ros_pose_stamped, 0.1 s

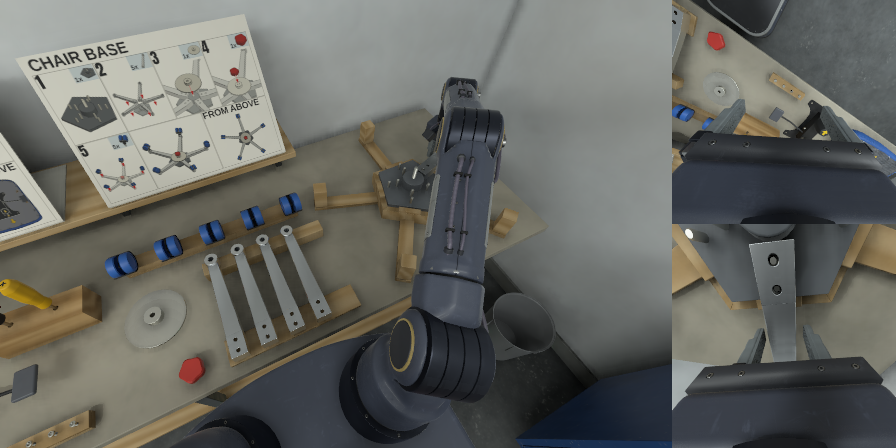R 535 -617 850, 2 -8 -100, 95 32 -1, 54. L 228 423 1084, 0 0 -100, -48 88 0, 110. Base. Camera 37 -31 1507, 51 -24 -82, -43 -90 0
right_pose: {position: {x: 0.5346, y: -0.6170, z: 0.8504}, orientation: {x: 0.583, y: 0.812, z: -0.028, w: 0.033}}
right_gripper: {position: 0.0539}
left_pose: {position: {x: 0.2280, y: 0.4233, z: 1.0835}, orientation: {x: -0.249, y: 0.969, z: 0.000, w: 0.002}}
left_gripper: {position: 0.1100}
base: {forward: 0.0000, left: 0.0000, turn_left: 0.000}

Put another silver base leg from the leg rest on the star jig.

right_pose: {position: {x: 0.5318, y: -0.6112, z: 0.8813}, orientation: {x: 0.577, y: 0.815, z: -0.028, w: 0.033}}
left_pose: {position: {x: 0.2282, y: 0.4232, z: 1.0835}, orientation: {x: -0.249, y: 0.969, z: -0.001, w: 0.002}}
base: {forward: 0.0000, left: -0.0001, turn_left: 0.000}
